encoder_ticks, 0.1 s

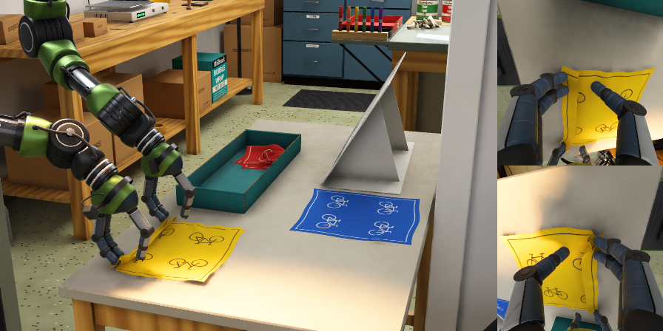R joints -33 -18 91 -45 -36 -119, 394 -93 29, 19 0 -98, -98 0 -19, 36, tips 0 -25 145, 12 28 148, -12 27 147. L joints -30 -19 93 -43 -34 -123, 392 107 31, 19 0 -98, 98 0 19, 33, tips 0 25 145, 12 -27 147, -12 -24 147. Torso joints 795. Base. Camera 1006 -1127 621, -32 89 -34, 94 33 -1
1677,1845,3088,1537,1634,689,36,0,-25,145,12,28,148,-12,27,147,1711,1830,3103,1563,1656,650,33,0,25,145,12,-27,147,-12,-24,147,795,0,0,2048

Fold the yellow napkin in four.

1703,1853,3135,1638,1599,568,34,0,-25,145,12,25,147,-12,24,146,1720,1837,3150,1634,1605,569,33,0,25,145,12,-25,147,-12,-23,146,795,0,0,2048
